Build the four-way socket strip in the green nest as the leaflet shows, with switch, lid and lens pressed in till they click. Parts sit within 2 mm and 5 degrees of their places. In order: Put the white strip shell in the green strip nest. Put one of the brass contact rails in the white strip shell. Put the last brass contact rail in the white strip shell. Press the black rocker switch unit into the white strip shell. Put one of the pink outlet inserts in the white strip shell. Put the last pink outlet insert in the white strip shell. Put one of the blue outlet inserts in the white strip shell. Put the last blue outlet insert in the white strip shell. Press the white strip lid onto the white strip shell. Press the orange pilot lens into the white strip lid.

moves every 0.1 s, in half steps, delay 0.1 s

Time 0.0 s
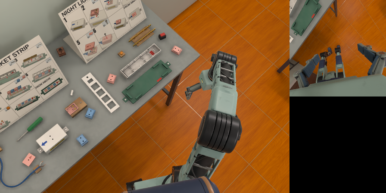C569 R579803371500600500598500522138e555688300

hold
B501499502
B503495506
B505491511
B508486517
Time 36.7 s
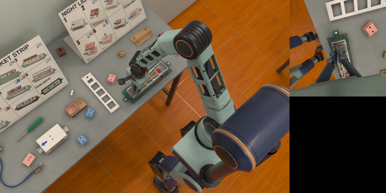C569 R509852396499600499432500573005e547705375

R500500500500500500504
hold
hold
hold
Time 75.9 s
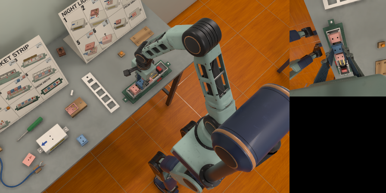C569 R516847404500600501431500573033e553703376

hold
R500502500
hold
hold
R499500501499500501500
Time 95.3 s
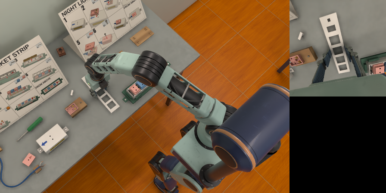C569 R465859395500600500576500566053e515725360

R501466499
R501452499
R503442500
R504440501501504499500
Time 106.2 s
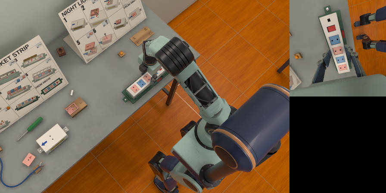C569 R523850412502600501569500427053e533708362

hold
R499502499499500501500
R499504499
R500506500
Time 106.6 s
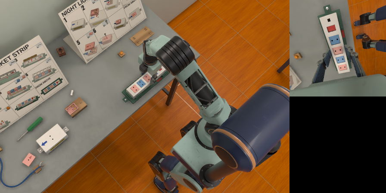C569 R523850412501600500569500427053e533708363

hold
R500506500
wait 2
R500508500
hold
R499512499
R500514500
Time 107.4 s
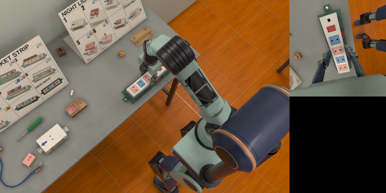C569 R523851412500600500569500427053e533708364

R501516499
hold
hold
hold
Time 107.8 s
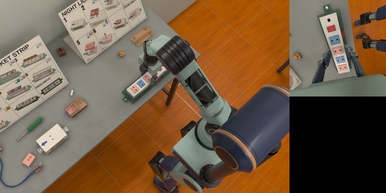C569 R523851412500600500569500427053e533708364

hold
R501512499
R500508500
R499504499
R499500499
R499496499
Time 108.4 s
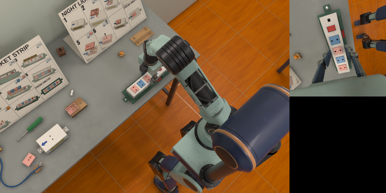C569 R523851412500600500569500427053e533708364

hold
R500496500
R500496500
hold
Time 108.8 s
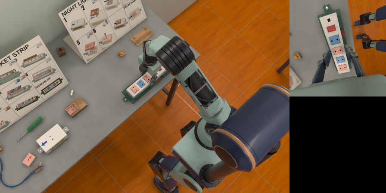C569 R523850412501600500569500427053e533708363

hold
hold
R500500500
R500502500499502501500
R500502500
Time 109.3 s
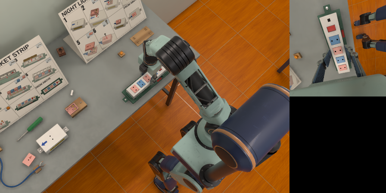C569 R523850412501600500569500427053e533708363

R500502500
R499502499
R499502499500500500514
R500502500500500500513
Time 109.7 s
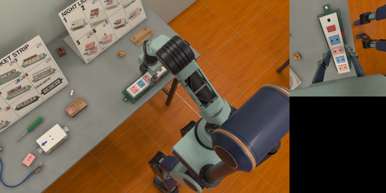C569 R523851412500600500568500427053e533708364

hold
R500500500
hold
hold
R501494501
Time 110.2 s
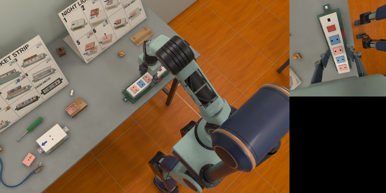C569 R523851412500600500568500427066e533708364

R501486501
R501474501
R499468504499500501466
R486470517
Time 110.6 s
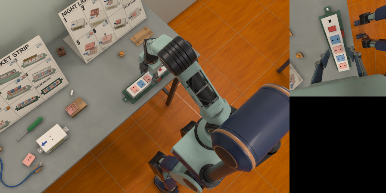C569 R523847412500600500568500427066e534706362

R472478534
R458494549
R448504559
R443504564
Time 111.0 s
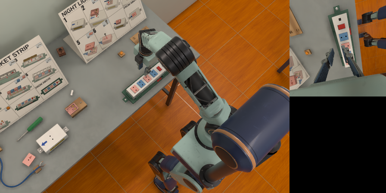C569 R516843420500600499568500427032e533707363

R441502566
R443502564
R443502564
R443502564
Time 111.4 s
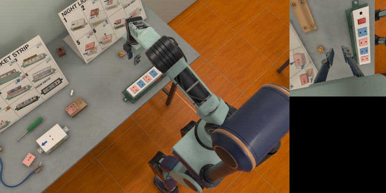C569 R503844434500600499568499427032e526717369

R445504561
R454512553
R462522541
R478532526
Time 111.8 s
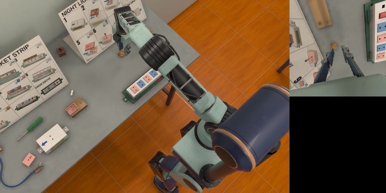C569 R492846446500600499568499427032e522729377

R489540511
R497536503
R499526501
R501520501
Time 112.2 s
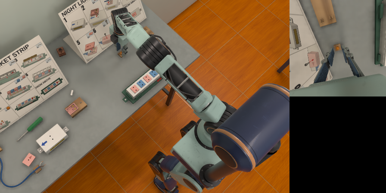C569 R490853449500600499568499427032e520736381

R501514501
R501510501
R501508499
R500506500
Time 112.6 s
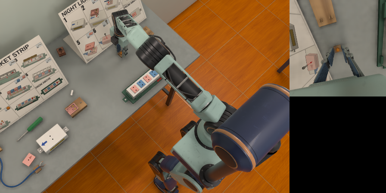C569 R490856449500600499568500427032e519738382

R500502500
hold
hold
R500500500500500500475
hold
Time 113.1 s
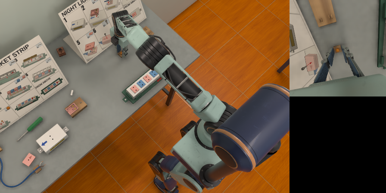C569 R490857449500600499568500427032e519738382

hold
hold
hold
hold
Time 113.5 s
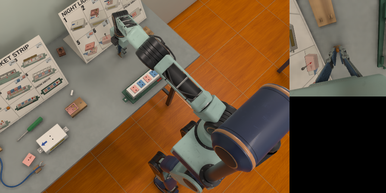C569 R490857449500600499568500427012e519738382

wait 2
R500498500
R500496500
R500490500
R500486500
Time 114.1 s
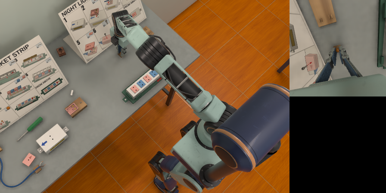C569 R490856449500600499568500427012e519738382

R500484500
R500484500
R500478500
R499474501
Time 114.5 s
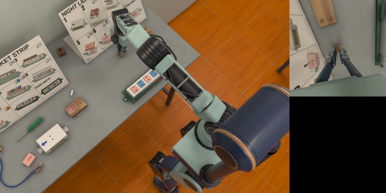C569 R490853449500600500568500427012e520736381

R497474500e497492489
R499480499e497492489
R499486499
R500492500
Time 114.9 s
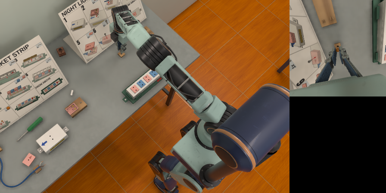C569 R490848449500600500568500427012e520734379

hold
hold
R503496500
R506492497
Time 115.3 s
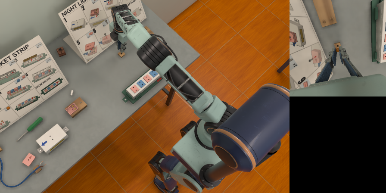C569 R490847449500600499568500427012e520733379

R513486496
R520478494
R528474491
R537476485
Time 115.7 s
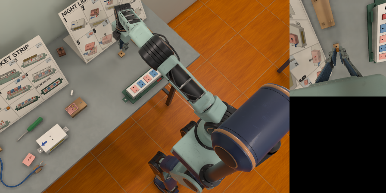C569 R492844448499600500568500427012e522730378

R551484480
R566492475
R573498474
R570500474
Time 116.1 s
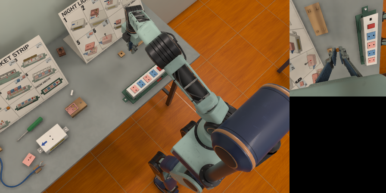C569 R503840444499600500568500427012e526721375

R569500472
R569498472
R570498471
R569500470
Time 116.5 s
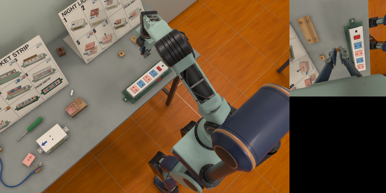C569 R520840438499600500568500427012e533713373

R568500471
R563500472
R555500478
R547500484
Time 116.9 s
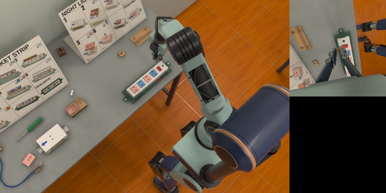C569 R535840432499600500568500427012e540707371

R535502490
R524504493
R513508496
R506512497
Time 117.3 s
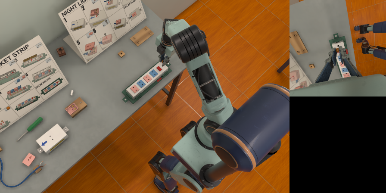C569 R542840430499600499568500427012e544705372

R501514499
R500512500
R500506500
R500502500
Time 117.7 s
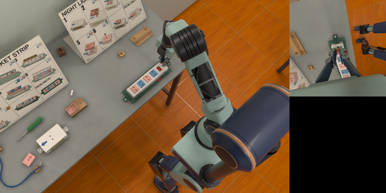C569 R542843430500600499568500427012e543706373

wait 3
R501502501
R500506503
R500510503
R500510500
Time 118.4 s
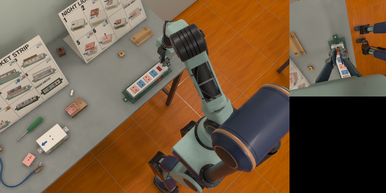C569 R542844430500600499568500427012e543706374

R501512499
R503512500
R500510500
hold
